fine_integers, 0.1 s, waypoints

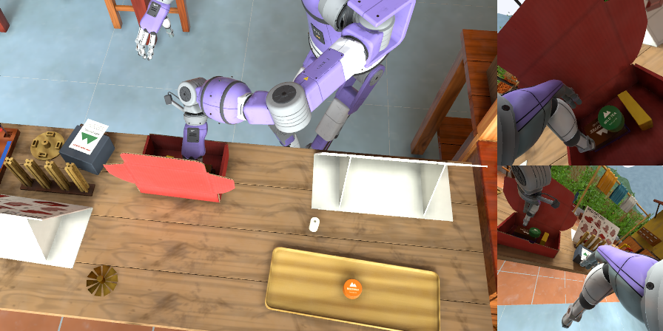R 430 -294 1006, 9 3 -100, 94 33 9, 96, tips 15 -12 123, 21 104 125, 4 106 125, -12 106 121. L 556 56 898, -5 6 -100, -71 -71 -1, 75, tips 15 -2 124, 22 -92 125, 3 -92 126, -13 -92 122. Base. Camera 855 716 2142, -29 -39 -88, -78 62 -2
43031,-29427,100625,17860,25151,1173,9600,1482,-1208,12303,2098,10398,12481,403,10640,12540,-1238,10641,12127,55607,5594,89824,-28668,11852,1011,7460,1497,-199,12436,2150,-9152,12534,349,-9165,12552,-1280,-9164,12170,0,0,0

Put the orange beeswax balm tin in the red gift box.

43060,-29386,100630,17700,25220,1100,9600,1486,-1218,12311,2110,10589,12475,409,10659,12537,-1243,10660,12123,48177,14039,91298,-28950,10706,270,7519,1505,-224,12433,2147,-9171,12532,351,-9198,12551,-1278,-9183,12170,14,9,-1
